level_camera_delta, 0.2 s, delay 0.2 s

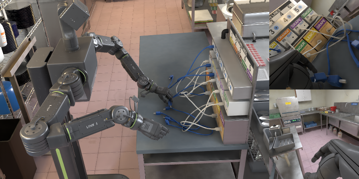R 39 817 937, 47 71 53, 75 0 -67, 15, tips 12 20 105, 13 59 106, 5 36 62, -8 33 55, -18 32 50. L 110 1136 1547, 46 88 -11, -79 46 40, 12, tips 13 -22 104, 13 -56 106, 6 -37 63, -8 -33 56, -18 -33 50. Base. Camera 1178, -5 55 83, 100 9 0

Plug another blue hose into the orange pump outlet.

R500500500500500500499t500500500i500500500m500500501l500500500 L501501500500500500488t500494500i501508500m499501500r500500500l500500500 B500500500
